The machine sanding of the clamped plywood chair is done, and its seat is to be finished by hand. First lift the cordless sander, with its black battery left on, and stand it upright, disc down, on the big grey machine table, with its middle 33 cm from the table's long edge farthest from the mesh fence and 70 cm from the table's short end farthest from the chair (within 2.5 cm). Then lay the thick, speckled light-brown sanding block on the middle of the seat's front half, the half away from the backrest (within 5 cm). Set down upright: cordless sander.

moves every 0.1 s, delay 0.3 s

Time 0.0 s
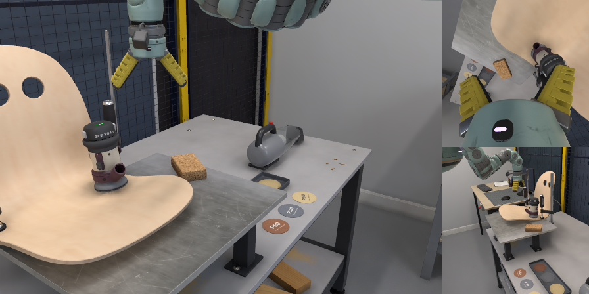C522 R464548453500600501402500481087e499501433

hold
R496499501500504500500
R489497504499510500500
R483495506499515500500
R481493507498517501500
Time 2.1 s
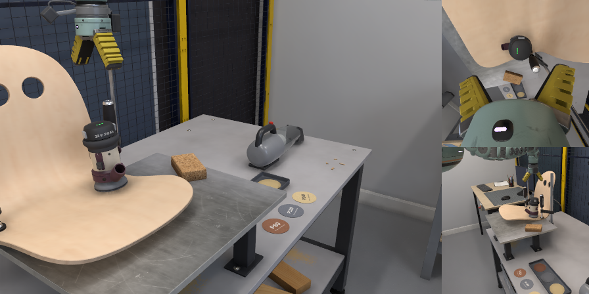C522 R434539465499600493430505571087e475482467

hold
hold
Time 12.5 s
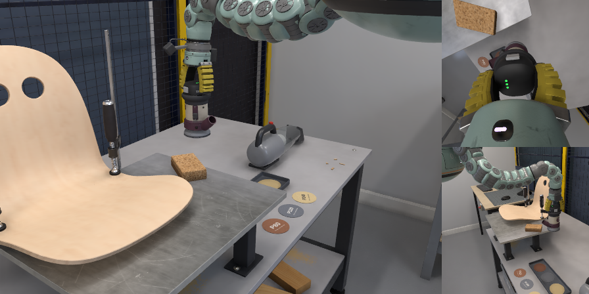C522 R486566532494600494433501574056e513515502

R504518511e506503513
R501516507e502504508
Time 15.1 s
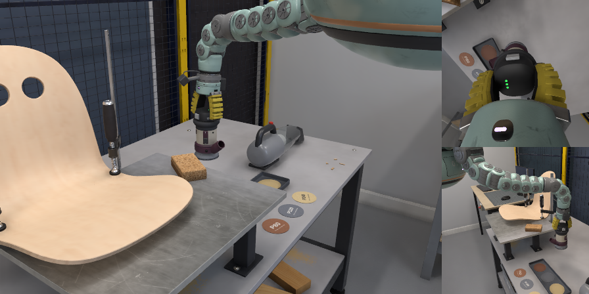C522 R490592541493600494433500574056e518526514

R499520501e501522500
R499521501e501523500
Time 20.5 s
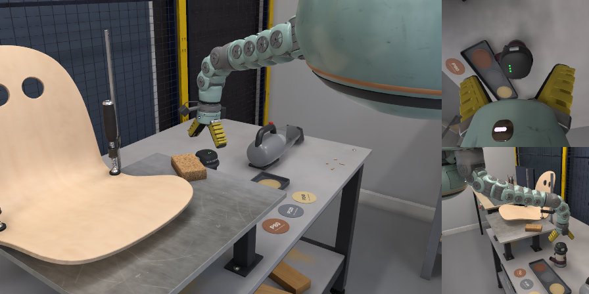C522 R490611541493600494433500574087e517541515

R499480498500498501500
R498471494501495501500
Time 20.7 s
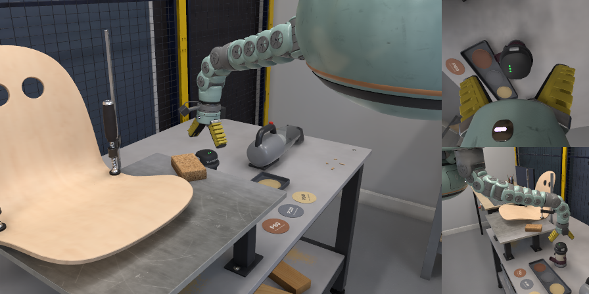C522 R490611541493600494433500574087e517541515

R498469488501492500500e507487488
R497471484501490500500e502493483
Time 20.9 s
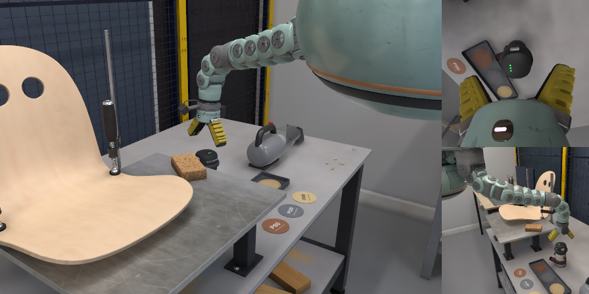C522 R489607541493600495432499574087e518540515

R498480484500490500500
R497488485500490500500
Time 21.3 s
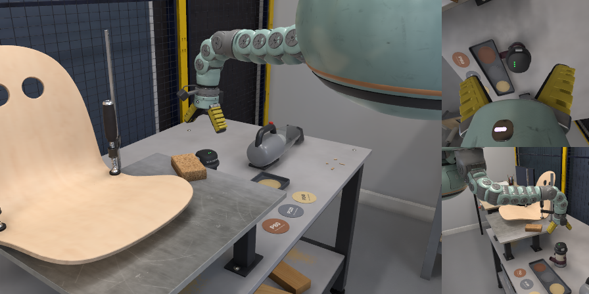C522 R488596535493600496424497565087e520536509

R496495484501490500500e479515467
R499499483500491499500e479513469
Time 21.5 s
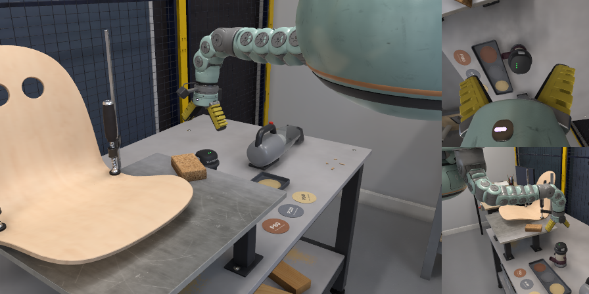C522 R488595532494600496419498559087e520535506

R499501483501490499500e482509472
R497501480502487499500e483507471
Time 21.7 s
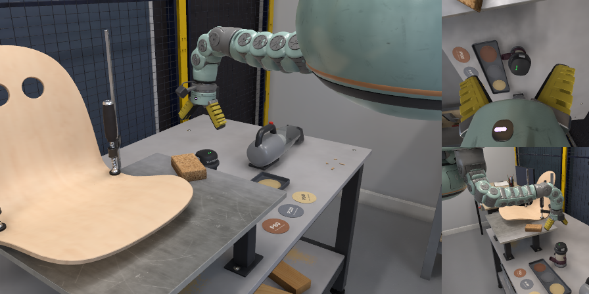C522 R487593529494600496415497553087e516538500

R495501474501484499500e481507466
R495502470501481499500e482507463
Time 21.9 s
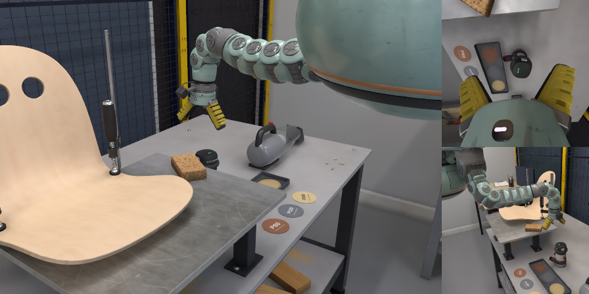C522 R487593525494600497411497545087e513540494

R496503468502480499500
R495503468502479498500
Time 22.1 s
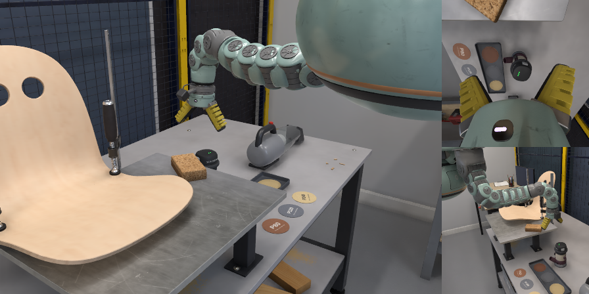C522 R486593521495600497407497537087e509541487

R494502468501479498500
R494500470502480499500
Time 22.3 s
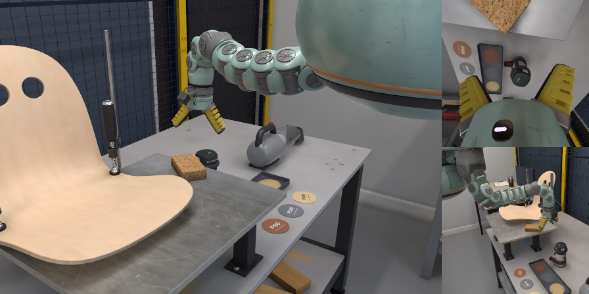C522 R485594515495600497403496524087e506542480

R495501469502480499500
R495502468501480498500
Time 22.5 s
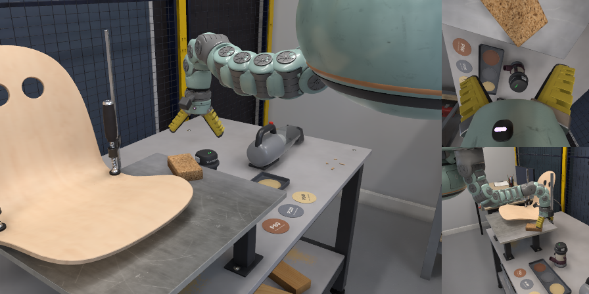C522 R484594508497600498400497509087e504542473

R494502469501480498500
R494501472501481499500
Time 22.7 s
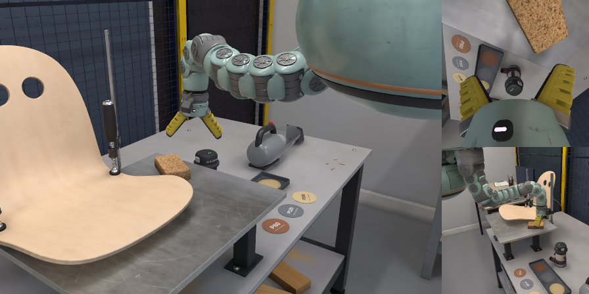C522 R482594502497600499400497495087e502543466

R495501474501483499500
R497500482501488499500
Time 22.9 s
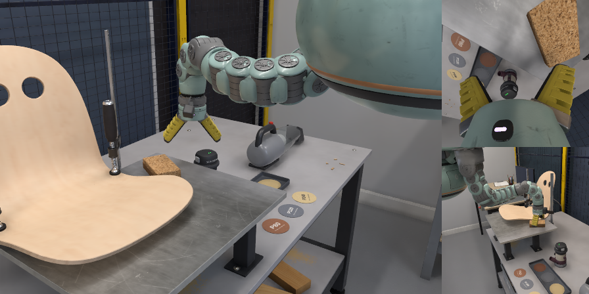C522 R481594495499600499402499481087e502543460

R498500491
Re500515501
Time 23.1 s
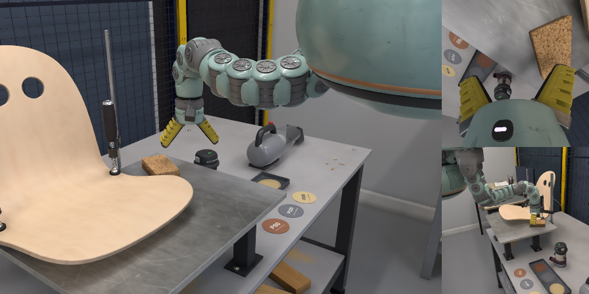C522 R480595489500600500406500467087e502543455

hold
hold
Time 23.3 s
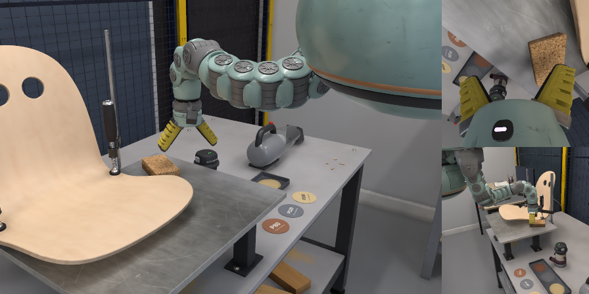C522 R480595488500600500407500464087e502543453

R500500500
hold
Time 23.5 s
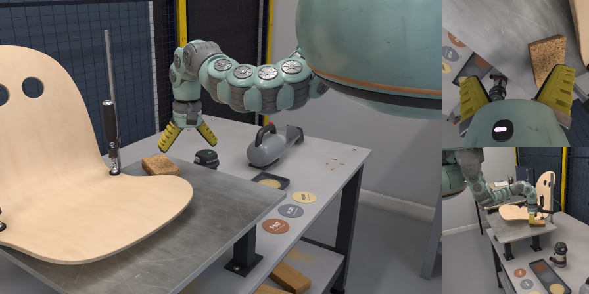C522 R480594488500600500407500465087e502547453

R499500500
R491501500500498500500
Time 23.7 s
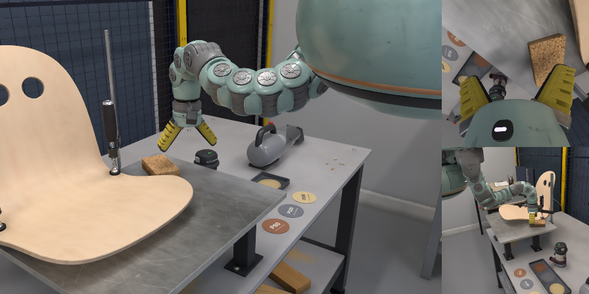C522 R480594488500600500406500465087e502547454

R482502501500496500493
R471503502500494500500
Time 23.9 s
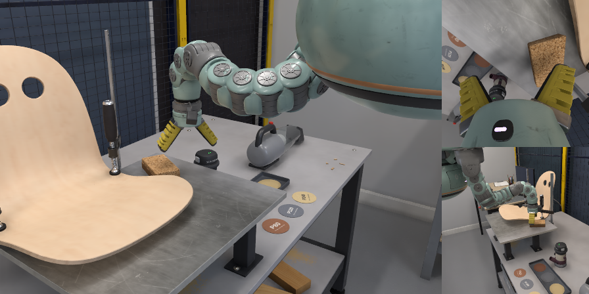C522 R480595488500600500406500465087e502547454

R465505502500493500491
R465509502500493501500
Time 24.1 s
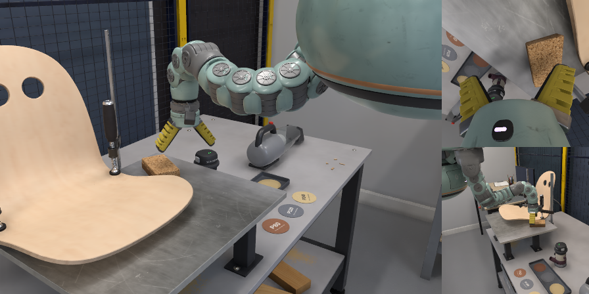C522 R476595488500600500407500462087e500547455

R470514501500494501500
R481518501
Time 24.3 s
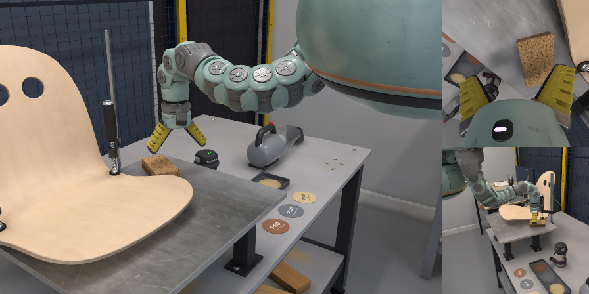C522 R469596488501600500409501458087e498546460

R492521500499499501500
R498521500499500502500
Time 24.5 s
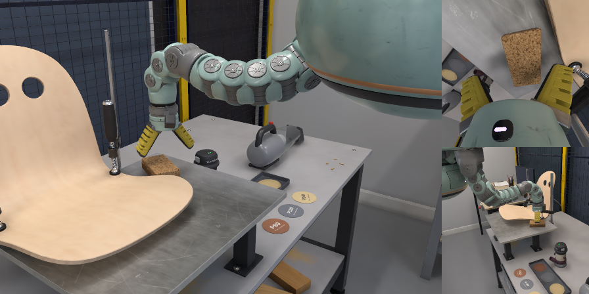C522 R463599489501600501411501454079e496546466

R500518500
R500512499
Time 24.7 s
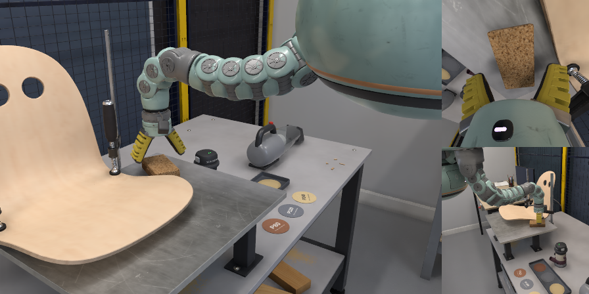C522 R461603489501600500412501453079e496547469

hold
hold
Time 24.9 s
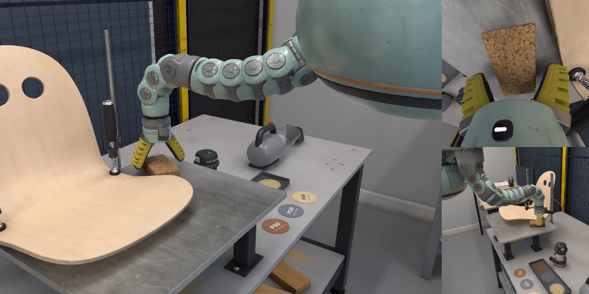C522 R461607489501600500412501453079e497549470

R500499500500500500460
R500500500500500500460
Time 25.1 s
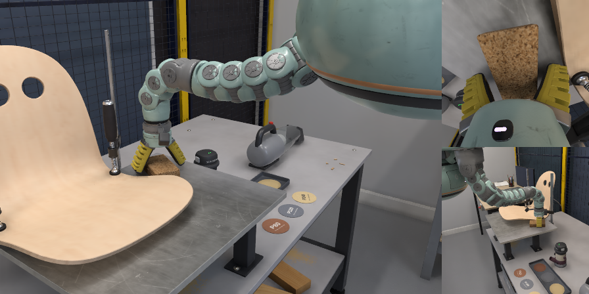C522 R461608489500600500412500453079e497550470

R500500500500500500460
hold
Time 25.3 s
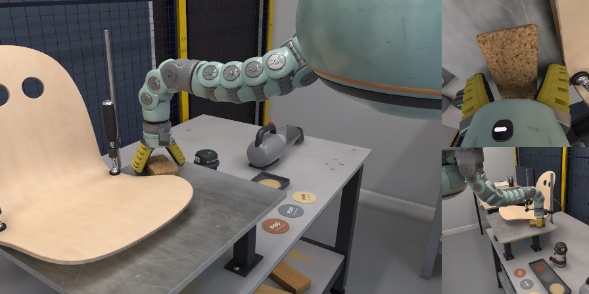C522 R461608489500600500412500453079e497550470

R500500500500500500460
R500500500500500500460
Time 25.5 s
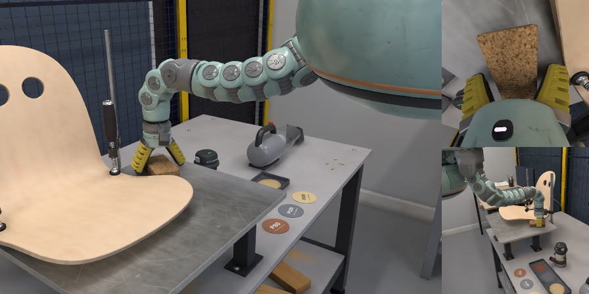C522 R461608489500600500412500453074e497550470

R500500501500500500490
R500500501500500500490
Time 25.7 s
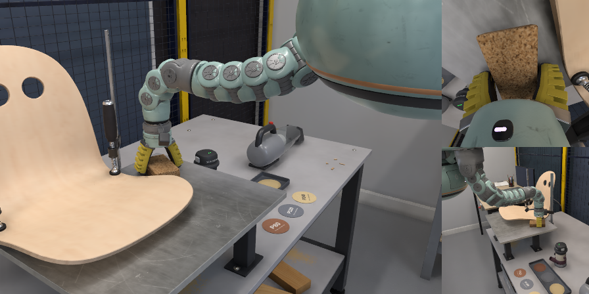C522 R461608489500600500412500453062e497550470

R500499500500500500490
R500492500
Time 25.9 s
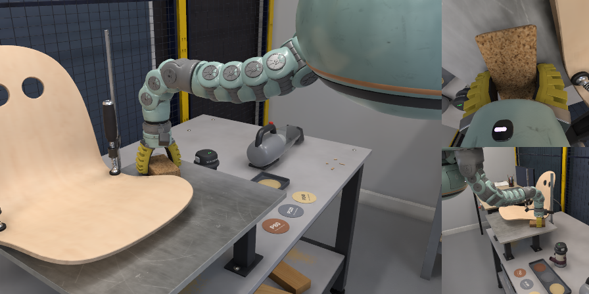C522 R461608489500600500412500453059e497550470

R500483500
R499472501
